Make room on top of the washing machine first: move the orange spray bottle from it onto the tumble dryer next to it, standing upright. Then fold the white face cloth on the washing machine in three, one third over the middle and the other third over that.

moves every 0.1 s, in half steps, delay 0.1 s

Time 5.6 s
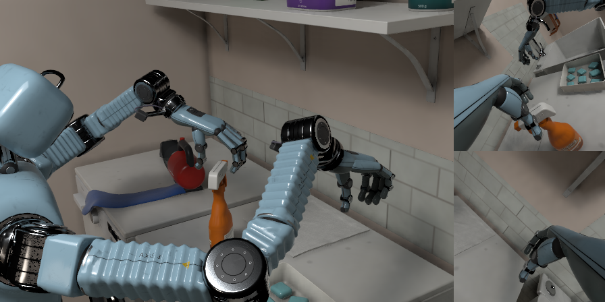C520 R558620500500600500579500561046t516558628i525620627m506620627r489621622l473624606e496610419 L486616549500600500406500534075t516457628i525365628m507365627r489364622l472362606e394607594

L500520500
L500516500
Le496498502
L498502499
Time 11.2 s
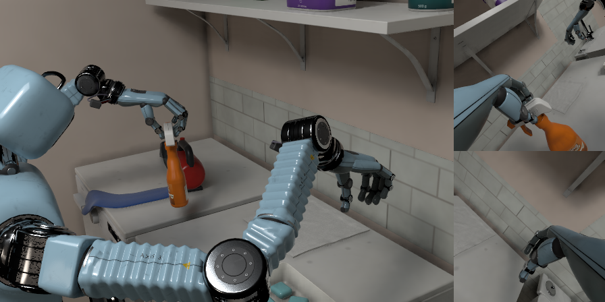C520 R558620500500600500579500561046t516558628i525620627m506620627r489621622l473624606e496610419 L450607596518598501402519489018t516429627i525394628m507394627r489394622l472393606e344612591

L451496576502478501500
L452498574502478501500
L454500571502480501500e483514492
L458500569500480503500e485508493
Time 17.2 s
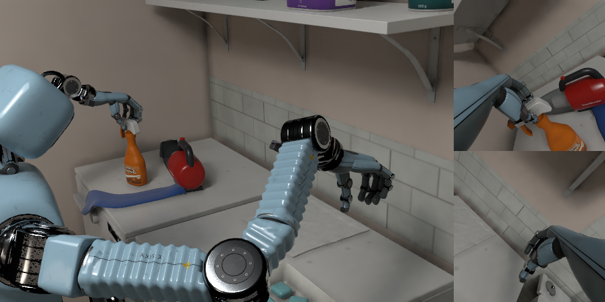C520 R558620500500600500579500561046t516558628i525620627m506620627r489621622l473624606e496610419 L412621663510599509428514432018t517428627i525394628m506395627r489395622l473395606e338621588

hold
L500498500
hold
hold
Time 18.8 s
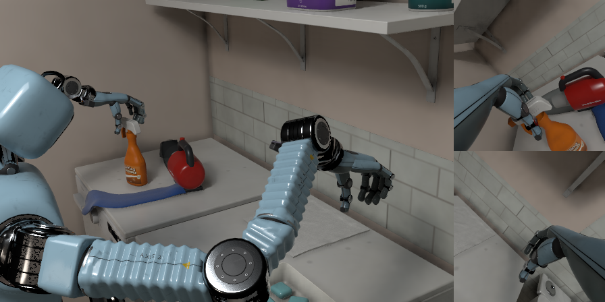C520 R558620500500600500579500561046t516558628i525620627m506620627r489621622l473624606e496610419 L412621663511599509428514432071t516455628i525367627m507368627r489367622l472365606e338621587

hold
hold
hold
hold
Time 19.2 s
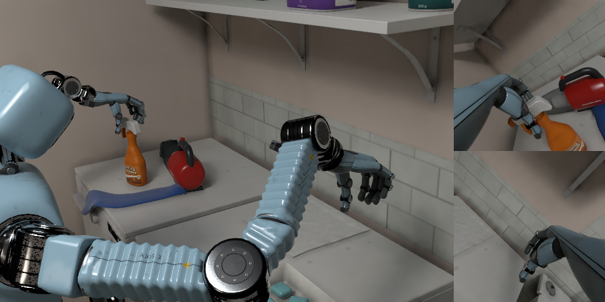C520 R558620500500600500579500561046t516558628i525620627m506620627r489621622l473624606e496610419 L412621663511599509428514432070t516454628i525367627m507368627r489367622l472365606e338621587

L500500500
hold
L500500500
hold
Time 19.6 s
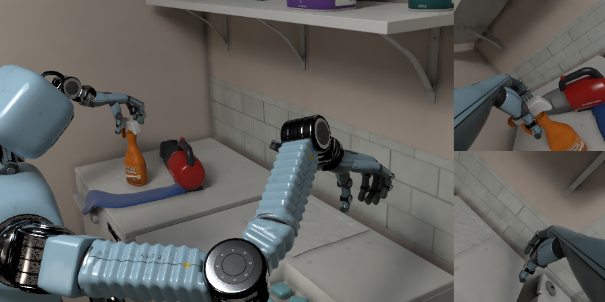C520 R558620500500600500579500561046t516558628i525620627m506620627r489621622l473624606e496610419 L412622664511599509428514432070t516454628i525367627m507368627r489367622l472365606e338621588

hold
L500480497
L500460497
L500454497
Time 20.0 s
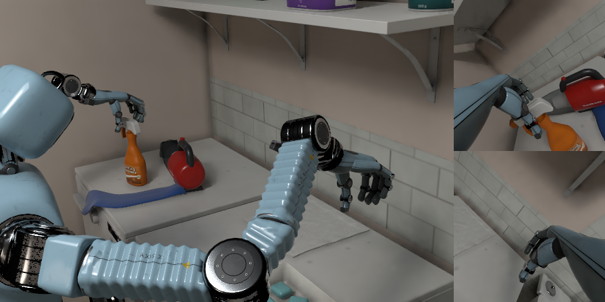C520 R558620500500600500579500561046t516558628i525620627m506620627r489621622l473624606e496610419 L412617663511599509428514432070t516454628i525368627m507368627r489367622l472365606e338619588

L500458497
L501462498500502500500
L507462495
L512468484500502500500
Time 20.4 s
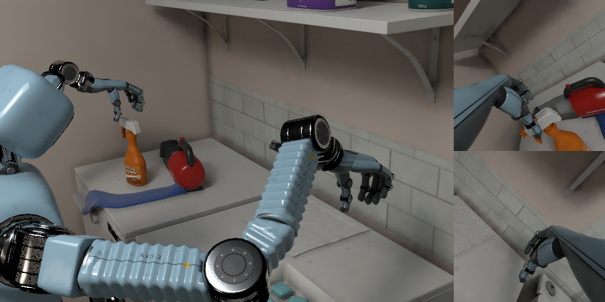C520 R558620500500600500579500561046t516558628i525620627m506620627r489621622l473624606e496610419 L413609663511599509427514433070t516454628i525368627m507368627r489367622l472365606e340612589

L517474475499502502500
L523476470499504502500
L527478468499504502500
L517486478
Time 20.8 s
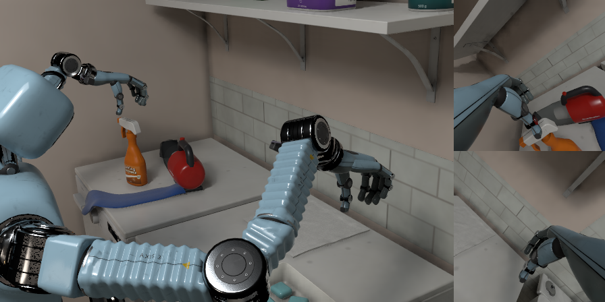C520 R558620500500600500579500561046t516558628i525620627m506620627r489621622l473624606e496610419 L418603657510599508425512435070t516454628i525368627m507368627r489367622l472365606e341608590

L505494491500502500500
hold
hold
L500500500
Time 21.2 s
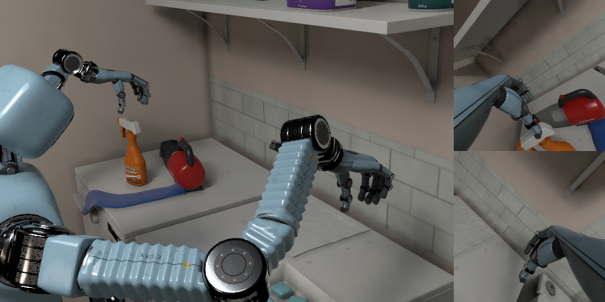C520 R558620500500600500579500561046t516558628i525620627m506620627r489621622l473624606e496610419 L418603656510599508425512435070t516454628i525368627m507368627r489367622l472365606e341608590

hold
Le512514504
Le519522508
R498500503t500504499i500495500m500495500r500495500l500495500 L505500494t500489499i500512500m500512500r500512500l500512500e521520509
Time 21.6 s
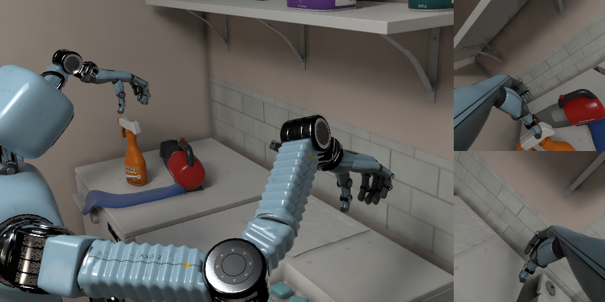C520 R558620500500600500579500561046t516558628i525620627m506620627r489621622l473624606e496610419 L418603656510599508425512435070t516454628i525368627m507368627r489367622l472365606e342609590

R494502508 L515500481499502502500e516514505
R492506514t500504499r500496500l500496500 L522502472499504502500t500489499i500512500m500512500r500512500l500511500
R489506517t500504500i500497500 L526502464499506502500t500499500i500501500m500501500r500506500l500505500
R488512519t500501500i500499500 L528506461499506502500t500493500i500505500m500503500r500505500l500504500
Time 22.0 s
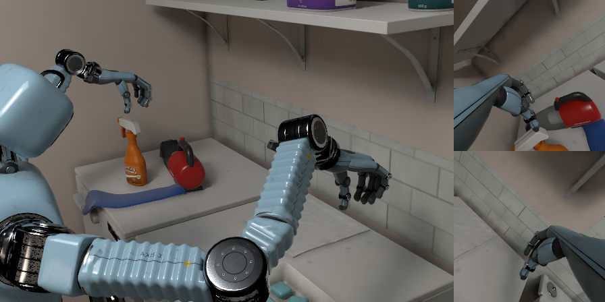C520 R556621503500600500579500561035t516563627i525615627m506616627r489616622l473619606e496611420 L423603650509599507423511437045t516442627i525381627m507381627r489381622l472379606e346613591

R488510519 L532504462499506502500t500497500i500502500m500501500
R485508519t500499500 L536504460499506502500t500490499i499507499m500504499
R486510522t500499500 L539504457499506502500t500499499i500502500m500503500
R487510523 L540506455499506502500t500496500i500504500
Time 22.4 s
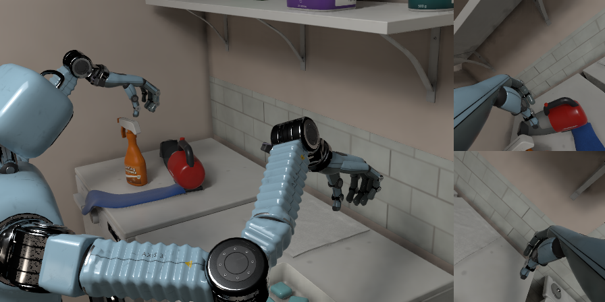C520 R553624507500600500579500561035t516564627i525615627m506616627r489616622l473619606e496612422 L430605642508600506421510440035t516435627i524385627m507383627r489384622l472381606e346612592

R487510523500502500500 L543508455497506500500t500502500i500499501
R484512523 L544510453497508500500
R486514525 L544510451499508502500
R487516523 L545510449498508503500
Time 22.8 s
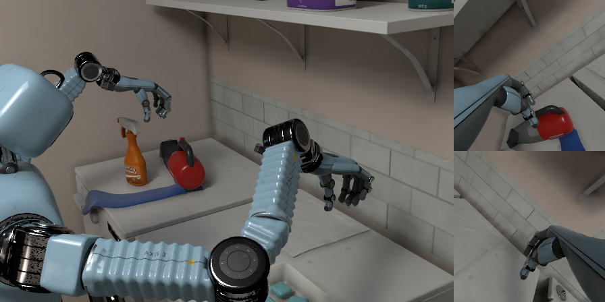C520 R550627513500600500580500560035t516563627i525615627m506616627r489616622l473619606e497614426 L441607631506600504417507444035t516437627i524385628m507385627r489384622l472381606e349610593

R486518525 L551510448497508500500
R485522526 L554514451497508500500
R482522526 L554518451499506502500
R482520526 L555520452499506502500
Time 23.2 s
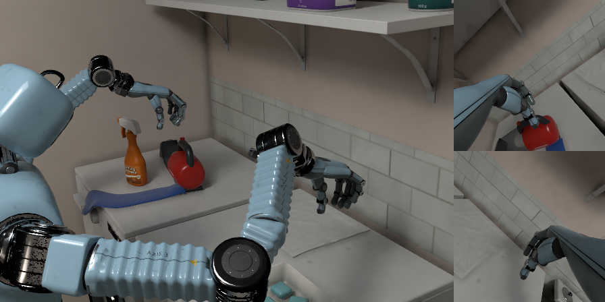C520 R547631519500600500580500560035t516563627i525615627m506616627r489616622l473619606e497616430 L452610619504600503414505448036t516437627i524385628m507385627r489384622l472381606e354605594

R483520525 L560522453497508500500
R483522528500502500500 L563524455498508499500
R485524529 L563528455498508499500
R485522529 L563532455499506502500
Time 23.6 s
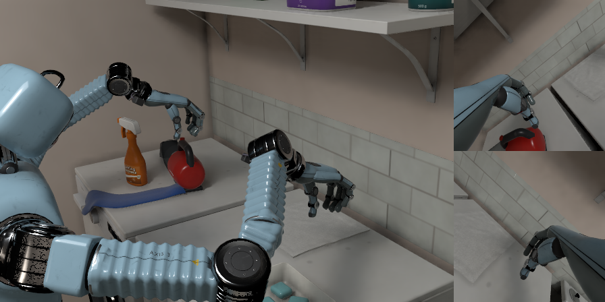C520 R543636525500600500580500560035t516563627i525615627m506616627r489616622l473619606e496619434 L466616609503600501412503453036t516437627i524385628m507385627r489384622l472381606e364607596

R485522526 L565534457499506502500
R484524523 L565536459499506502500
R484524523 L565540462500506500500
R480526525 L562542463500506500500
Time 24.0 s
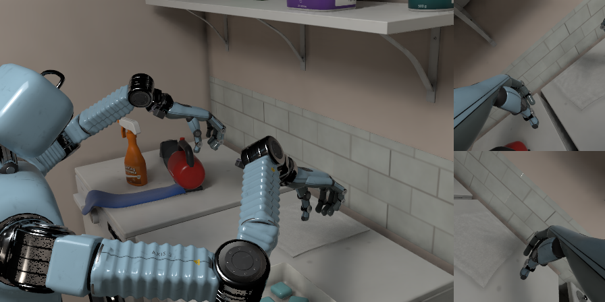C520 R540642531500600500580500560035t516563627i525615627m506616627r489616622l473619606e496622438 L480625600501600501410501457036t516437627i524385628m507385627r489384622l472381606e379614596

R480528525500502500500 L558542464498506499500
R482528526 L556540465498506499500
R486528522 L554540466500506500500
R487528520 L553542471500504500500
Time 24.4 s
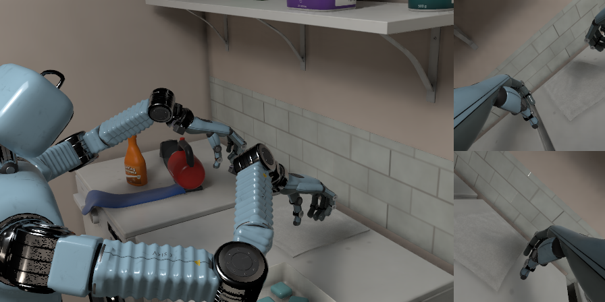C520 R536648537500600500581500559035t516563627i525615627m506616627r489616622l473619606e495626443 L493634593500600500408500461036t516437627i524385628m507385627r489384622l472381606e391620594

R488526519 L549540473500504500500
R488524516 L544542473500504500500
R490524513 L543546475501504498500
R493524512e499508507 L543548475
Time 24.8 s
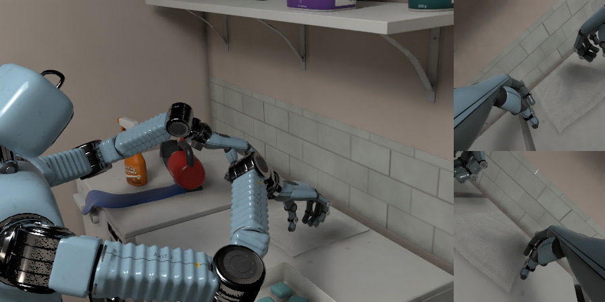C520 R534653540500600500581500559035t516563627i525615627m506616627r489616622l473619606e494628445 L503642587499600499407499464036t516437627i524385628m507385627r489384622l472381606e398624591

R495524509e499508504 L540546478500504497500
R495522506e498510503 L534544483
R495522506 L523542487
R496524505 L512544491
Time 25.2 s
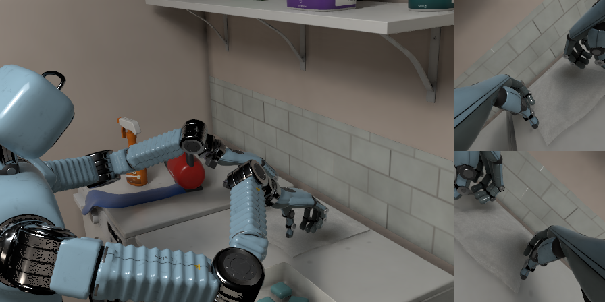C520 R533659542500600500581500559035t516563627i525615627m506616627r489616622l473619606e493630446 L511653583500600499406500466036t516437627i524385628m507385627r489384622l472381606e404630587

R498524503 L507542498500500500500
R499520502 L500540500
R499516502 L496538499
R499512502 L497530498
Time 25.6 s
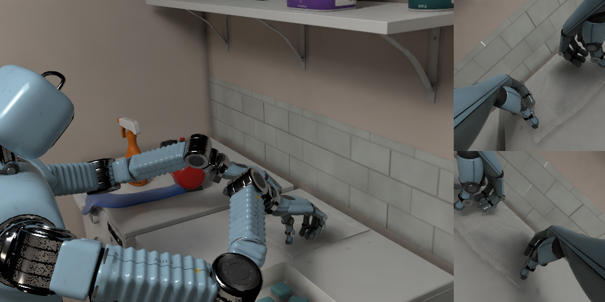C520 R533664543500600500581500559035t516563627i525615627m506616627r489616622l473619606e492633446 L512662582500600500406500466036t516437627i524385628m507385627r489384622l472381606e405634586

R500506500500502500500
hold
hold
hold
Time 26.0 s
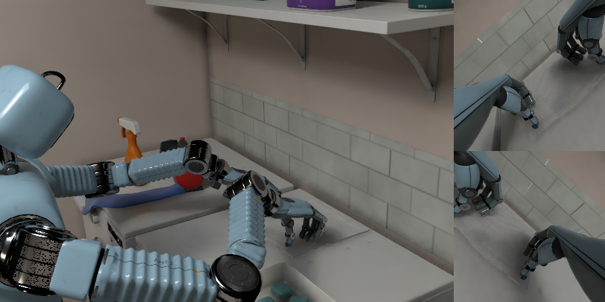C520 R533665543500600500581500558035t516563627i525615627m506616627r489616622l473619606e492634447 L512665582500600500406500466036t516437627i524385628m507385627r489384622l472381606e404637585

hold
R498500499 L500500500
R498504499 L500504500
R500510500 L498510499
